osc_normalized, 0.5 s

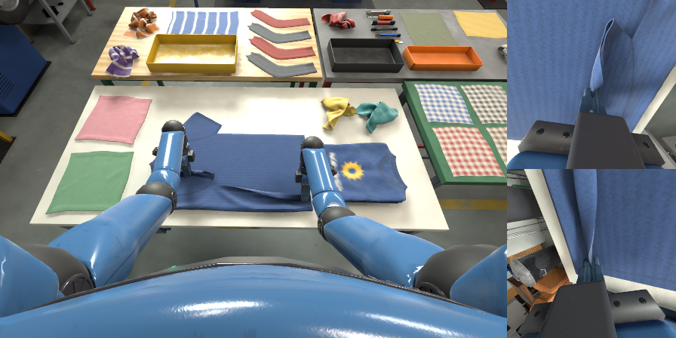R 432 -204 825, -50 1 -86, 86 -1 -50, 4. L 544 279 827, -22 0 -98, -98 2 22, 4. Base. Head 0 62. Camera 96 0 1690, 47 0 -88, 0 -100 0

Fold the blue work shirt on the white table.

[0.054, 0.004, 0.014, 0.000, -0.399, -0.001, 0.27, 0.065, 0.005, -0.007, 0.000, -0.206, 0.001, 0.26, 0.000, 0.000, 0.000, 0.000, 0.000]
